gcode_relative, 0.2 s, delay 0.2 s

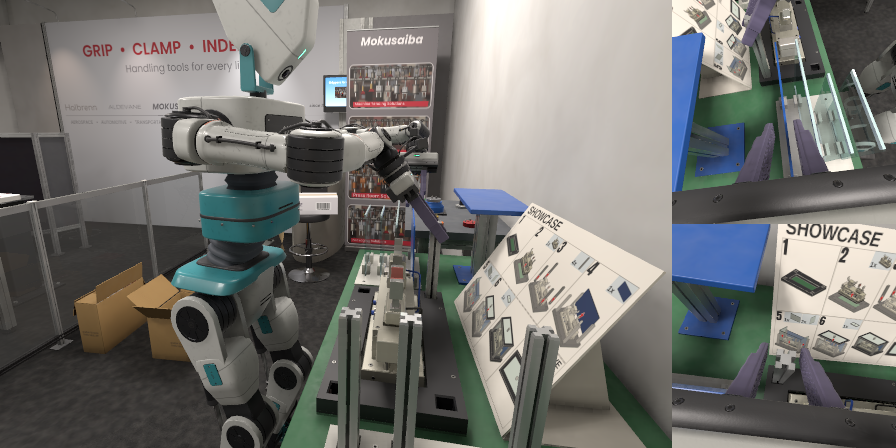R 533 10 991, 61 8 -78, 14 -99 0, 48. L 442 253 1013, 9 -60 -79, -99 -14 0, 30. Base. Camera 568 -836 1223, -32 91 -25, 94 33 0

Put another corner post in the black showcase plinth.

T1 G91 G1 X-13.2 Y-18.0 Z28.3 A0.0 B0.0 C0.0 S51.9
